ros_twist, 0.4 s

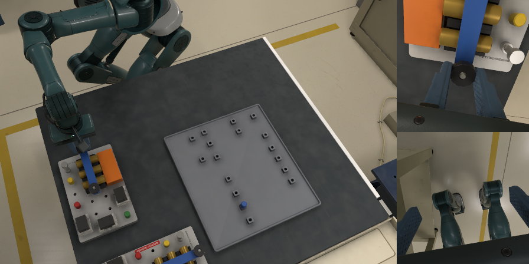R 416 -29 228, 0 0 -100, 0 -100 0, 110. L 430 458 74, 1 1 -100, 95 -32 1, 28. Base. Camera 516 1039 1034, -35 -37 -86, -77 63 4

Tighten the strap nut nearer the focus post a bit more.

right_twist: {linear: {x: 0.000, y: 0.000, z: 0.000}, angular: {x: 0.00, y: 0.00, z: 0.00}}
right_gripper: {position: 0.110}
left_twist: {linear: {x: 0.000, y: -0.002, z: -0.003}, angular: {x: 0.00, y: 0.00, z: -0.22}}
left_gripper: {position: 0.018}
cmd_vel: {linear: {x: 0.000, y: 0.000}, angular: {z: 0.000}}
